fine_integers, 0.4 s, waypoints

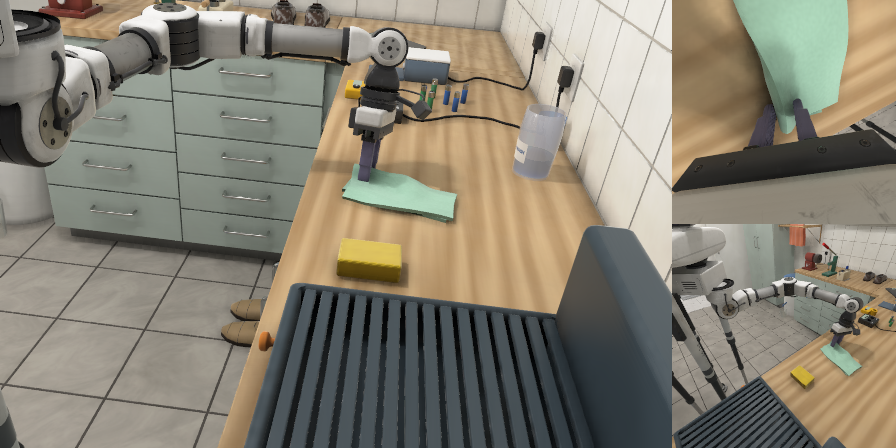R 796 -21 878, -19 -12 -97, -83 -51 23, 26. Camera 102 -737 1361, 57 64 -51, 78 -63 7
79616,-2139,87825,25645,-14292,-1613,2606

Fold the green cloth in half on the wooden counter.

80120,-1694,88029,24711,-13768,-2446,1265
